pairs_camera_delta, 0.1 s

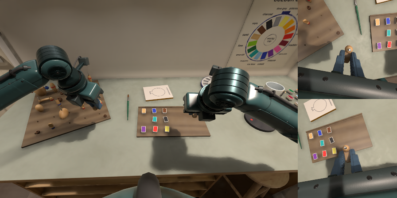R 156 43 450, 3 31 95, 100 4 -4, 15. L -192 21 482, 11 49 86, 95 21 -24, 15. Base. Head 0 41. Camera 503, 0 -75 -66

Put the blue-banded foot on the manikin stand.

R: position x=+0 y=+0 z=+0 grip=-15 | L: position x=+0 y=+0 z=+0 grip=-15 | base forward=-1 left=-35 turn_left=-0.2
